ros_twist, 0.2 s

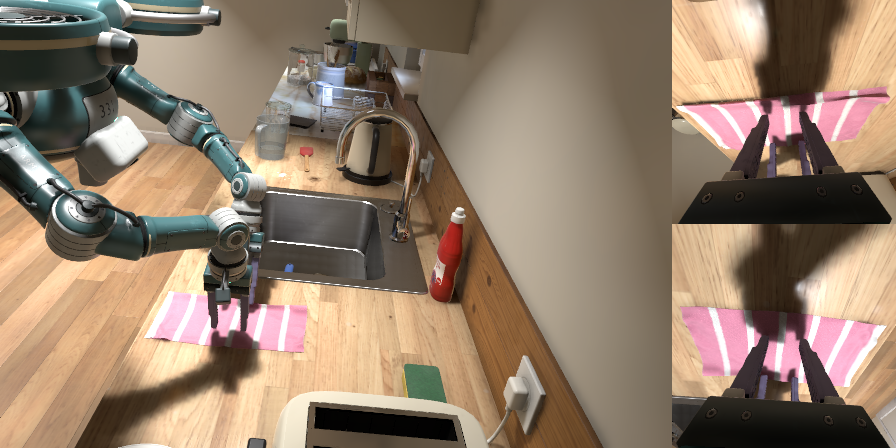R 389 -122 940, 0 17 -98, -100 -1 0, 45. L 390 -36 941, 0 -41 -91, 100 0 0, 44. Camera 535 -920 1576, 4 89 -45, 99 1 11

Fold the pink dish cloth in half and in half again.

right_twist: {linear: {x: -0.003, y: 0.001, z: -0.045}, angular: {x: 0.00, y: 0.01, z: -0.02}}
right_gripper: {position: 0.045}
left_twist: {linear: {x: 0.001, y: -0.002, z: -0.044}, angular: {x: 0.00, y: 0.00, z: 0.00}}
left_gripper: {position: 0.044}
